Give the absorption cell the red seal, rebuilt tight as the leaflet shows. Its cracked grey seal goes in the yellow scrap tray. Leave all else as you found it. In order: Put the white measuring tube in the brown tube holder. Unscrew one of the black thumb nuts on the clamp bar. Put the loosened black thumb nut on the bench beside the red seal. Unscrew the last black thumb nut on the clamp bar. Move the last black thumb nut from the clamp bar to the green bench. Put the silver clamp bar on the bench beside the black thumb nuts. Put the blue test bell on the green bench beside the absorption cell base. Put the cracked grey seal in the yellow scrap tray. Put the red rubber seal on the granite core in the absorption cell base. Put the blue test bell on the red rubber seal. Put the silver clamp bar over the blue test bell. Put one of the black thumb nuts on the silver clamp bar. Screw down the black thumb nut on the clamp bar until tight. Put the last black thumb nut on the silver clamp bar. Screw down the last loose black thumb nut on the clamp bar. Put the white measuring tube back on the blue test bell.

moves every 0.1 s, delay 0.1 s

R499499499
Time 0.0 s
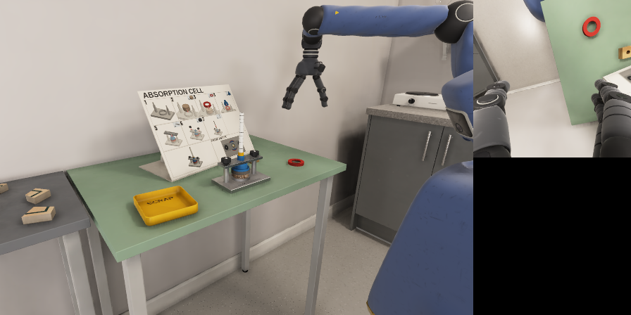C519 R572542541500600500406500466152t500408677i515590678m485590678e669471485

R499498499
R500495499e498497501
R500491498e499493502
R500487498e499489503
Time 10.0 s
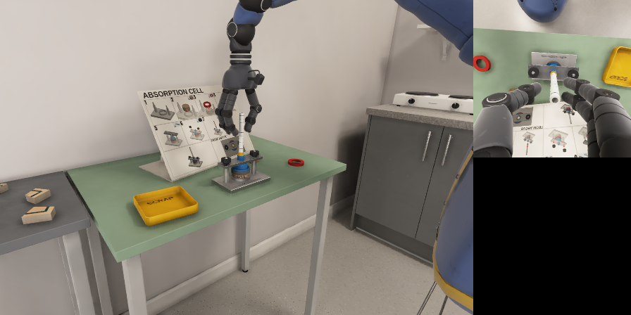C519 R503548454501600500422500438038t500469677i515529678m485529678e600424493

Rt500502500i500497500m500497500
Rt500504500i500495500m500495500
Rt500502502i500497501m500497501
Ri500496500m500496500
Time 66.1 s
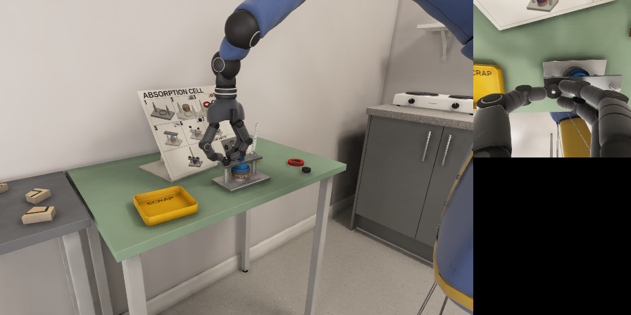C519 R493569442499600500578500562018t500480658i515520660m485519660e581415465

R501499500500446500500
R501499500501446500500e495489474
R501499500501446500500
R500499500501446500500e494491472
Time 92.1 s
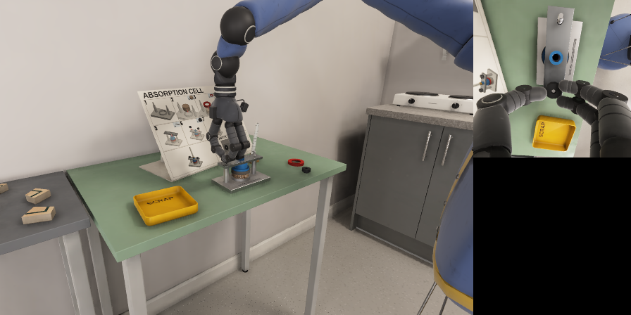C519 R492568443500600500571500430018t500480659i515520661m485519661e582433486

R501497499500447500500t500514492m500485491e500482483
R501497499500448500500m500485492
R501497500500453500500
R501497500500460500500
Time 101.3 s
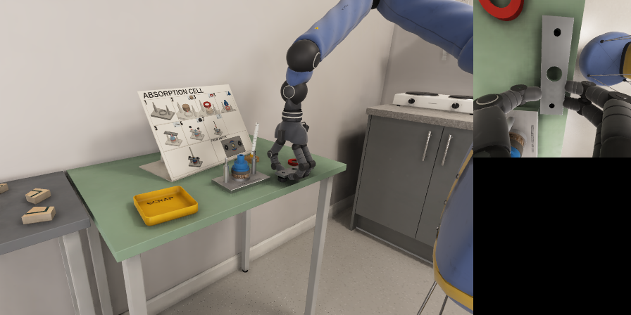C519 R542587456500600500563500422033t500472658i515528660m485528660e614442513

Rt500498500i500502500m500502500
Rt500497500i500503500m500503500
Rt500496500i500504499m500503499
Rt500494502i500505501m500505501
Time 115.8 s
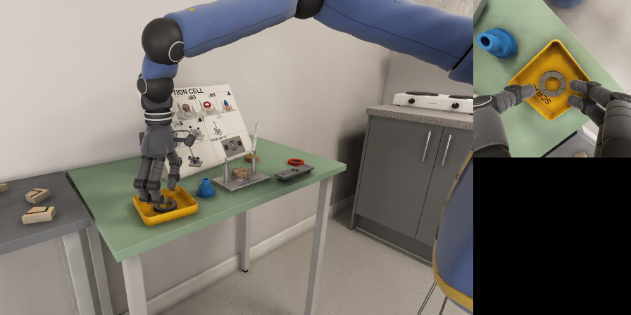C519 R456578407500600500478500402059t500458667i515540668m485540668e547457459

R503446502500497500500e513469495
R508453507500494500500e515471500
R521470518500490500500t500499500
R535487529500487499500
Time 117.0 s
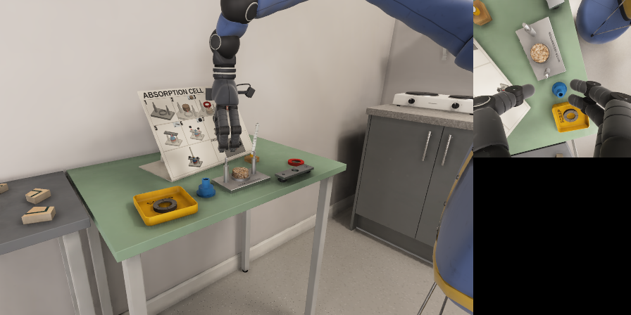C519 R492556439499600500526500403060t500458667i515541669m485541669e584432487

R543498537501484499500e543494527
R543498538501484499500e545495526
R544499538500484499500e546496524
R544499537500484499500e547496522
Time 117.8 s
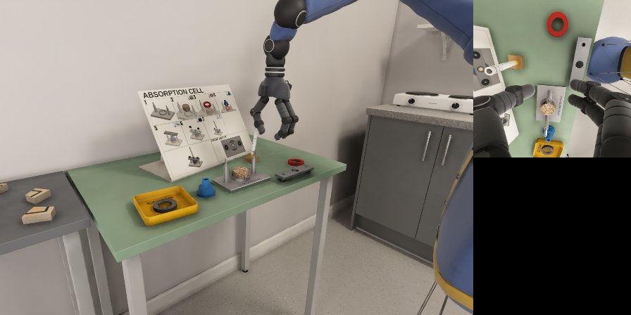C519 R531556473499600500568500426060t500458667i515541669m485541669e624428508

R544500536501484500500e551518525
R544502535501485500500e550522524
R539514531501485499500
R530526524501485499500e527530521
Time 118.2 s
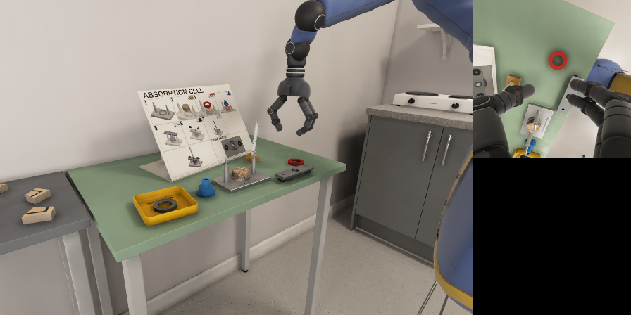C519 R549558488499600500583501444060t500458667i515541669m485541669e647433517

R517537513501486499500e510539523
R507544505500487499500
R502542500501490499500
R501535498
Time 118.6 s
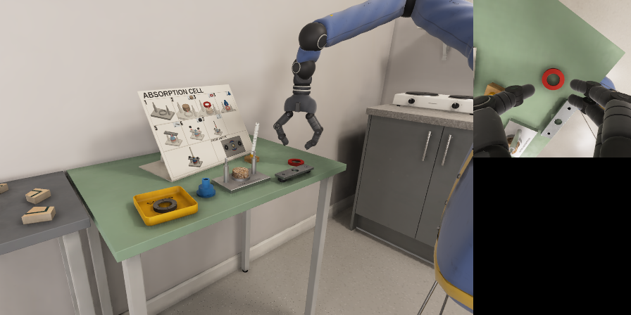C519 R556574493500600499592500462060t500458667i515541669m485541669e652446524

R501521497
R501508498
R501500499
hold
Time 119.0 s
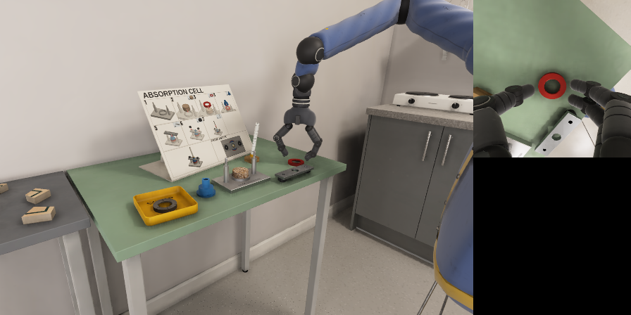C519 R556582493500600500593500463060t500458667i515541669m485541669e649451527

hold
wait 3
R499498498
hold
R500498499
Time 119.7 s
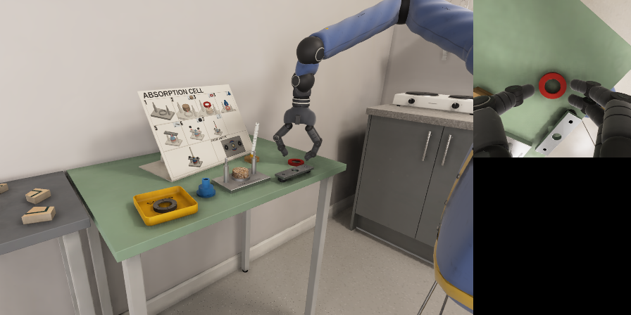C519 R556582493500600500593500463060t500458667i515541669m485541669e649451527

hold
R500500499
R499506497
R498511496e497516507
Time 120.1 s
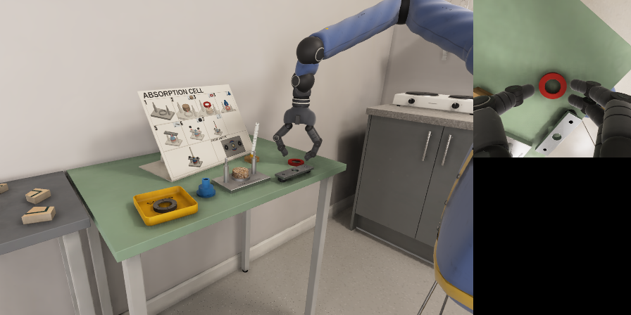C519 R556582493500600500593500463060t500458667i515541669m485541669e649451527

R499512496e499521509
R500510498t500503496i500495493m500495493e501520508
R500505498t500505496i500499500m500499500
R500501498t500510498i500493499m500493499
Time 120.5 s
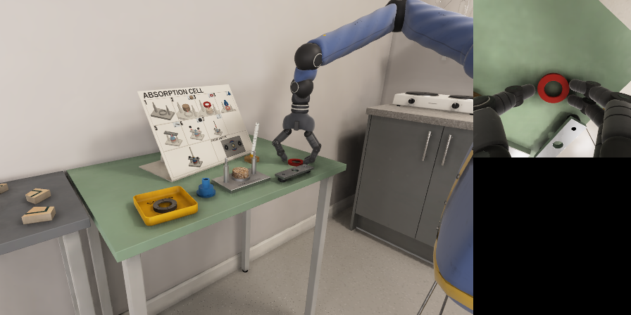C519 R555587492500600500593500463056t500459665i515538666m485538666e648458529

R501499498t500501499i500499497m500499497
Rt500504499i500497499m500497499
Rt500499502
Rt500500501i500499499m500499499
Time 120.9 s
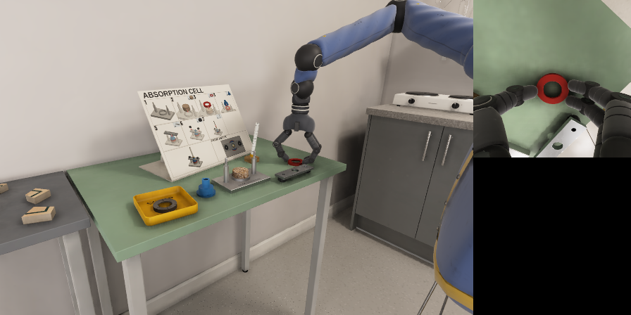C519 R555587492500600500593500463049t500464664i515536665m485535664e648458529

Ri500498498
Rt500500499
Rt500502498i500499498m500499498
hold
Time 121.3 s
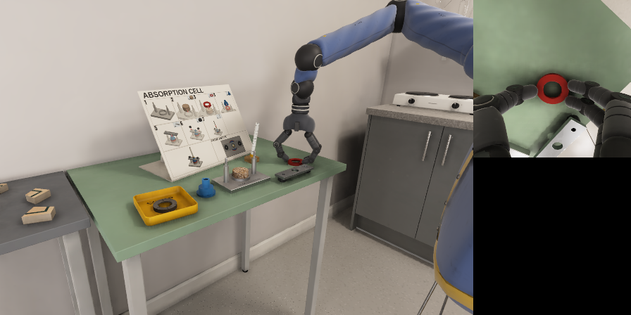C519 R556587492500600500593500463049t500464664i515536664m485534663e648458529

R500500499
Rt500501499
Ri500498499m500499499
R501499498
Rt500502499m500499498
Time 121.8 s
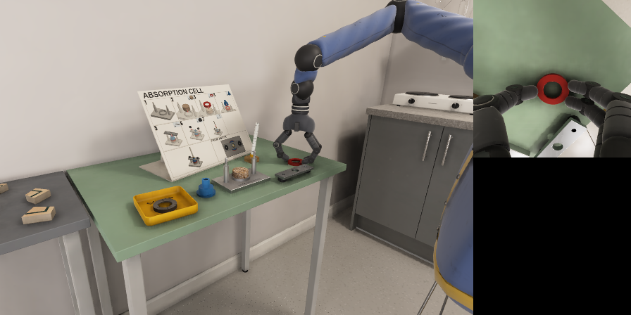C519 R556588492500600500593500463048t500464662i515536663m485534662e648459529

Rt500502498i500498498m500499498
R500499499
R500500499t500503497i500497498m500498498
hold
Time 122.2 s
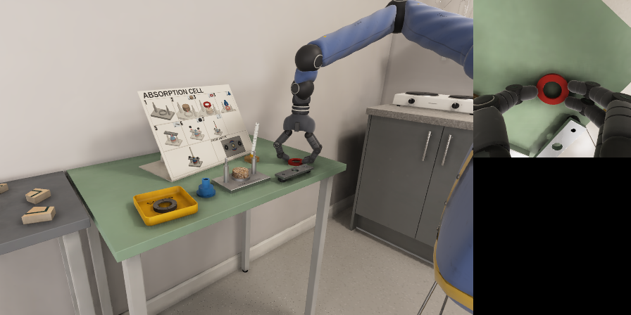C519 R556588492500600500593500463047t500464661i515535662m485533660e648459530

R500500499
Rt500504498m500497499
Ri500497499
Rt500505498
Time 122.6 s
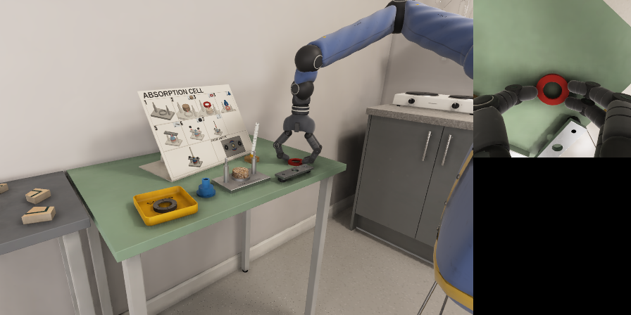C519 R556588492500600500593500463047t500464660i515535661m485533660e648459530

Ri500496499m500496498
Rt500506498
hold
Rt500507498m500494498
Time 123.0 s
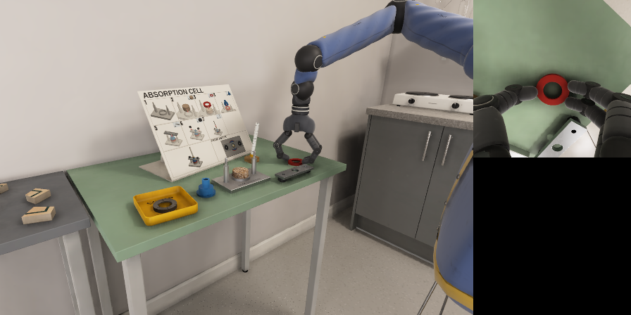C519 R556588492500600500593500463047t500464660i515535661m485533659e648459530

R500496498
R500491498
R500482499t500509497i500494499m500493498
R501472499
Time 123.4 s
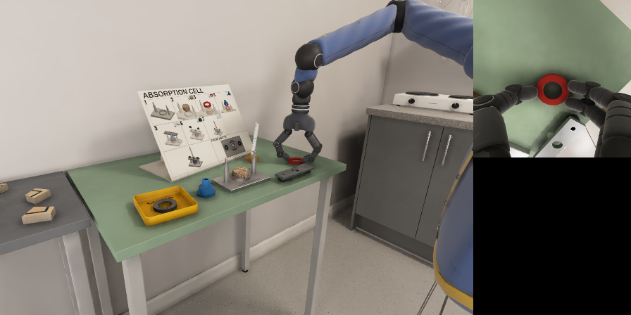C519 R556587492500600500593500463047t500464660i515535661m485533659e648458529

R500461498500501500500e511482494
R498451497500504500500t500510496i500494499m500492497e511476491
R489450491500507500500e500475489
R478456483500508500500t500511496i500493499m500491497e485478488
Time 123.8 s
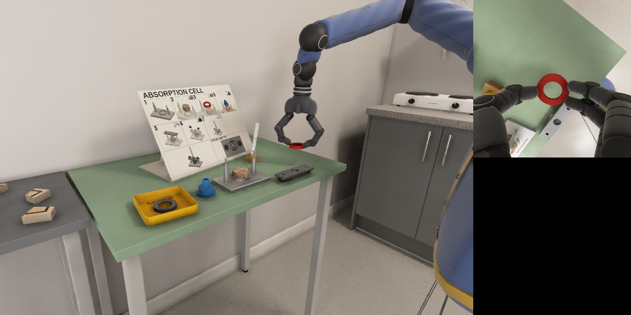C519 R555569492499600500592501460047t500465660i515535661m485533659e652451527

R466470475500509499500e467482487
R460485470500510499500t500512495i500492498m500490496e455489487
R456495466500510499500e450495488
R457500463500510500500t500513495i500491498m500489496e449499487
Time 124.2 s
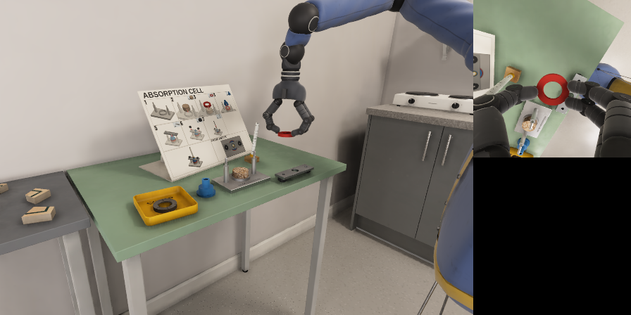C519 R541559482500600500585500448047t500465660i515535662m485533659e640442521

R457501463500510501500e450501485
R457500463500510501500t500514494m500488496e452502484
R457498463499510501500t500515493m500487495e452502482
R456498462499510501500i500490497
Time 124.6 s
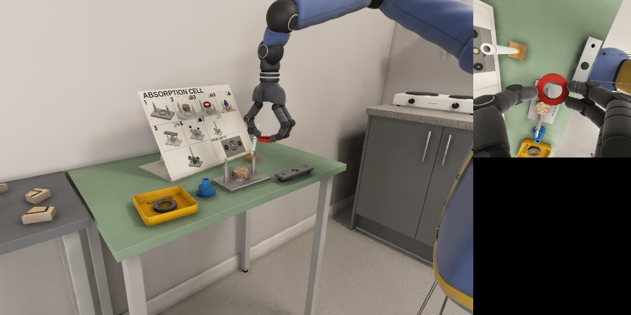C519 R523560467500600500577500436047t500465660i515534662m485533659e618441514

R459502464500509501500t500516493
R464507467500508500500m500486494
R474519476500508501500t500517492i500489497e467516489
R487534487500508501500e477523498
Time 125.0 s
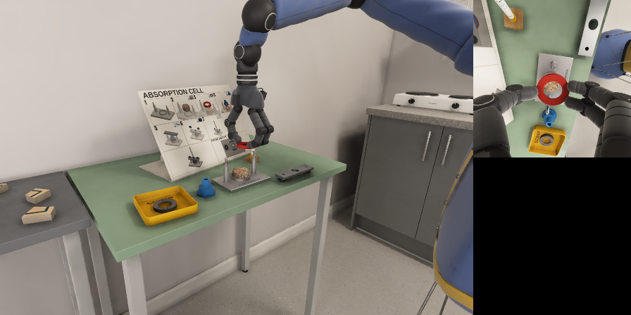C519 R506562453501600500568499426047t500465660i515534662m485533659e598443505

R496538496500506501500e486525505
R499532499t500518492i500488497m500484494
R500519499
Rt500519491i500487497m500484493
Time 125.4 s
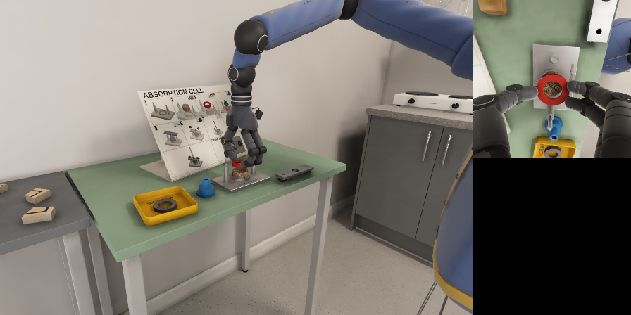C519 R504576451500600500562500422047t500465660i515534662m485533659e591451505

hold
Rt500520490i500487496m500483493
hold
R499501500t500521489i500486495m500482492
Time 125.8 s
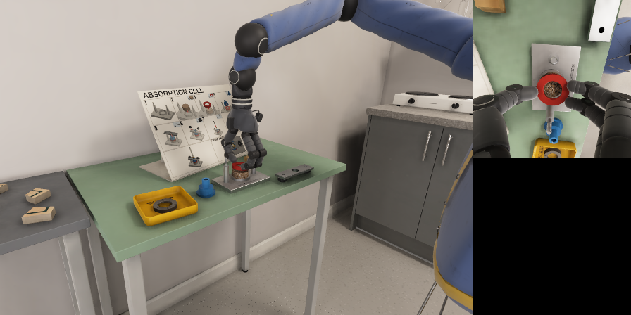C519 R504577451500600500562500422046t500465660i515534662m485533659e590452506

R499502501
R499502500
R500502500
R500502499
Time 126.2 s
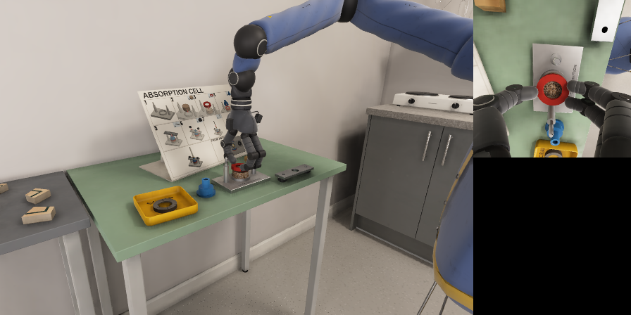C519 R504578452500600500562500422046t500465660i515534662m485533659e590453506

R500501499
R500502499
R501503499
R501503499
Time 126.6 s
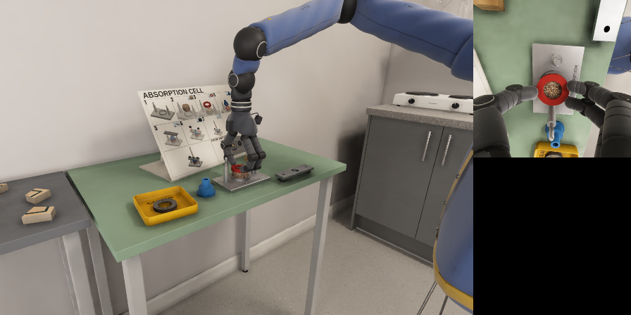C519 R503579452500600500562500422046t500465660i515534662m485533659e590454506

R500499499
hold
hold
hold
hold
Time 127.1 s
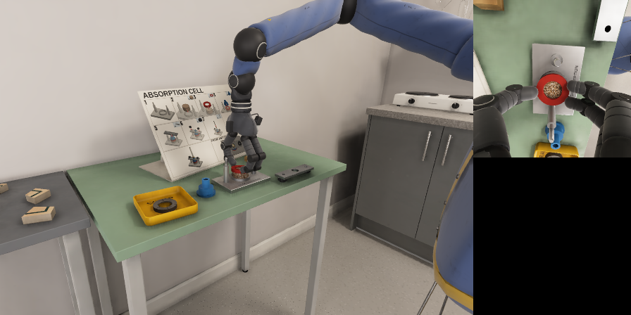C519 R504580452500600500562500422046t500465660i515534662m485533659e590454506

hold
Ri500487497
Rt500511496i500493499m500491497
Rt500500501i500500501m500500501
Rt500499502i500501503m500502502
Rt500497505i500503505m500503504
Rt500496506i500503506m500505506
